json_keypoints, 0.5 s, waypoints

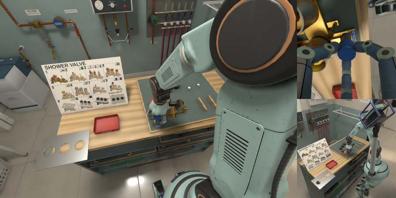R 347 41 86, -1 0 -100, -68 73 1, 26, tips 0 -21 146, 19 11 146, -17 10 146. Base. Head -17 52. Camera 44 188 669, 59 -18 -78, -30 -96 0
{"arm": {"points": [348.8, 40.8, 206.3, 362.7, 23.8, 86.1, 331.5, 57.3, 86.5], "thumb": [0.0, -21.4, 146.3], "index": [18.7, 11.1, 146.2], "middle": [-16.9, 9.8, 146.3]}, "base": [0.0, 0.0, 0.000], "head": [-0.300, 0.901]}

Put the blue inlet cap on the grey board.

{"arm": {"points": [343.1, -2.5, 273.0, 352.2, -14.1, 152.9, 331.0, 8.7, 153.1], "thumb": [0.0, -7.1, 140.0], "index": [2.1, 2.1, 138.0], "middle": [-1.8, 0.1, 137.5]}, "base": [0.0, -0.2, 0.000], "head": [-0.298, 0.904]}
